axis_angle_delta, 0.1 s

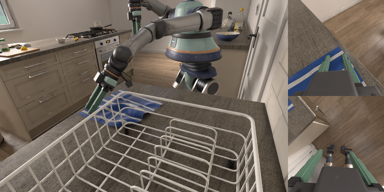R 404 74 1093, 0 0 -100, 0 -100 0, 80. L 700 446 926, 65 14 -75, 20 -98 0, 35. Camera 650 995 1236, -24 -85 -47, -95 30 -5

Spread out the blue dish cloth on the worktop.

right position: 0.0 0.0 0.0
left position: 0.3 -0.1 -0.1; rotation: 0.19 -0.79 -0.58 0.9; gripper: 3.2
